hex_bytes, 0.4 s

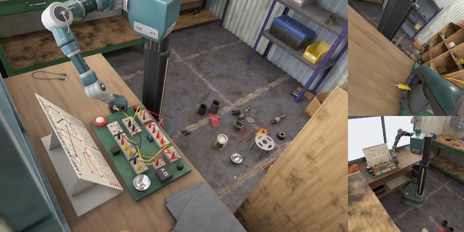R -147 1002 896, 5 100 -7, 83 0 56, 2, tips 18 34 107, 19 58 109, 6 43 74, -10 41 66, -21 39 60. Base. Camera 1791, 10 74 67, 99 -14 0

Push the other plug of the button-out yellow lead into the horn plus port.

800800800800800800FF480181D7E280D7E47D67FF7FB7DE8007FF7D88068037D8800800800
